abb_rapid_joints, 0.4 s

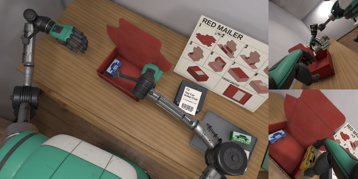R joints 97 26 -83 106 51 -85 75, 540 15 136, 3 1 -100, 100 7 3, 77, tips 15 -1 125, 24 91 125, 6 91 126, -10 43 56, -22 42 51. L joints 55 38 4 59 104 -114 -76, 530 336 150, 2 -58 -81, -3 81 -58, 44, tips 15 -18 124, 21 -76 125, 4 -77 126, -13 -77 121, -27 -79 109. Torso joints 181. Base. Camera 200 -77 960, 31 13 -94, 43 -90 2
T_ROB_R: MoveAbsJ [97.5,26.4,-83.0,106.3,50.5,-85.4,75.0], vmax, fine, tool0;
T_ROB_R: g_MoveTo 77.3;
T_ROB_R: Set_thumb [15.1,-1.2,125.3];
T_ROB_R: Set_index [23.9,90.8,125.5];
T_ROB_R: Set_middle [6.3,91.2,125.6];
T_ROB_R: Set_ring [-10.4,43.1,55.6];
T_ROB_R: Set_little [-22.0,41.6,50.7];
T_ROB_L: MoveAbsJ [55.3,37.7,4.1,59.4,103.7,-114.2,-76.3], vmax, fine, tool0;
T_ROB_L: g_MoveTo 43.8;
T_ROB_L: Set_thumb [15.0,-17.7,124.2];
T_ROB_L: Set_index [20.8,-76.2,125.1];
T_ROB_L: Set_middle [4.1,-76.8,125.6];
T_ROB_L: Set_ring [-12.7,-76.9,121.5];
T_ROB_L: Set_little [-27.1,-78.7,109.2];
Set_torso [181.2];
Set_base [0.0,0.0,0.0];

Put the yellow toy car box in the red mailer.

T_ROB_R: MoveAbsJ [97.5,2.9,-86.1,84.6,45.4,-91.2,86.4], vmax, fine, tool0;
T_ROB_R: g_MoveTo 62.6;
T_ROB_R: Set_thumb [15.9,12.1,126.9];
T_ROB_R: Set_index [23.2,83.2,126.3];
T_ROB_R: Set_middle [6.1,84.6,125.3];
T_ROB_R: Set_ring [-10.2,42.6,55.6];
T_ROB_R: Set_little [-21.6,41.6,50.7];
T_ROB_L: MoveAbsJ [55.2,37.7,4.1,59.3,103.7,-114.2,-76.4], vmax, fine, tool0;
T_ROB_L: g_MoveTo 44.4;
T_ROB_L: Set_thumb [15.2,-16.9,123.8];
T_ROB_L: Set_index [20.8,-76.4,125.1];
T_ROB_L: Set_middle [4.1,-76.9,125.1];
T_ROB_L: Set_ring [-12.8,-76.4,121.4];
T_ROB_L: Set_little [-27.1,-78.6,109.2];
Set_base [0.0,0.1,0.0];
